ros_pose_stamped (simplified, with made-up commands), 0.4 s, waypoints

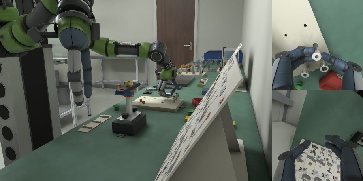R 442 -347 212, 0 0 -100, -50 87 0, 38, tips 0 -28 145, 12 27 147, -12 27 147. L 440 338 33, 0 0 -100, 50 87 0, 13, tips 0 16 129, 12 -15 130, -12 -14 130. Base. Camera 711 -693 313, -39 89 -23, 92 39 -3
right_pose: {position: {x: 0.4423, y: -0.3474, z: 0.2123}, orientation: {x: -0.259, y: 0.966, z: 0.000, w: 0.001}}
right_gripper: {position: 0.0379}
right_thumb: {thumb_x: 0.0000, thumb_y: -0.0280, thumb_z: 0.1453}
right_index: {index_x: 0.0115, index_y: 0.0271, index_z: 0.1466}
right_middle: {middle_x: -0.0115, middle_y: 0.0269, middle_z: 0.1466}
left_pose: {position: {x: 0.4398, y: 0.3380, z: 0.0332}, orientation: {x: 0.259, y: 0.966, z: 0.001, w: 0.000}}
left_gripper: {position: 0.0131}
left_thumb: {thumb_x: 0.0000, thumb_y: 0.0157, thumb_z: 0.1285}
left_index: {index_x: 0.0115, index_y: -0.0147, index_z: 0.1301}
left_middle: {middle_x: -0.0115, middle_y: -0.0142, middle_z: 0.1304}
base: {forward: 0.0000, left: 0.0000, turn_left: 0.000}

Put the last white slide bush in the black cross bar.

right_pose: {position: {x: 0.4424, y: -0.3477, z: 0.2122}, orientation: {x: -0.259, y: 0.966, z: 0.000, w: 0.001}}
right_thumb: {thumb_x: 0.0000, thumb_y: -0.0282, thumb_z: 0.1458}
right_index: {index_x: 0.0115, index_y: 0.0267, index_z: 0.1463}
right_middle: {middle_x: -0.0115, middle_y: 0.0268, middle_z: 0.1466}
left_pose: {position: {x: 0.4416, y: 0.3382, z: 0.0433}, orientation: {x: 0.259, y: 0.966, z: 0.001, w: 0.000}}
left_gripper: {position: 0.0000}
left_thumb: {thumb_x: 0.0000, thumb_y: 0.0132, thumb_z: 0.1275}
left_index: {index_x: 0.0115, index_y: -0.0127, index_z: 0.1294}
left_middle: {middle_x: -0.0115, middle_y: -0.0120, middle_z: 0.1295}
base: {forward: 0.0000, left: -0.0001, turn_left: 0.000}
